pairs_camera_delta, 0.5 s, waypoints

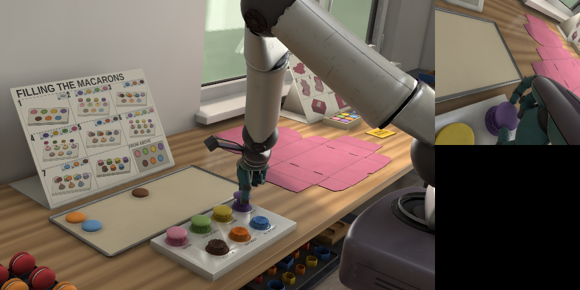R 61 130 1272, -7 94 34, 0 -35 94, 24, tips 16 20 106, 17 74 108, 7 44 66, -10 42 58, -22 40 53. Camera 599, 7 -94 -34

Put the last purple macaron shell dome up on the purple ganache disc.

position x=+0 y=+7 z=+3 rotation rx=+0.0 ry=+0.1 rz=+0.0 grip=-15 thumb thumb_x=+0 thumb_y=+2 thumb_z=+0 index index_x=+1 index_y=-4 index_z=-1 middle middle_x=+0 middle_y=+0 middle_z=+0 ring ring_x=+0 ring_y=+0 ring_z=+0 little little_x=+1 little_y=+0 little_z=+0
